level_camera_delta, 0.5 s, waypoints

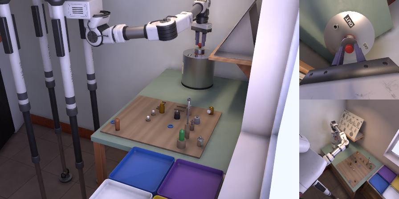R 288 494 1666, 0 100 0, -66 0 75, 32. Base. Camera 741, 0 46 89, 100 0 0

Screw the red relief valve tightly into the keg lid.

R500500500500500500480 B500500500
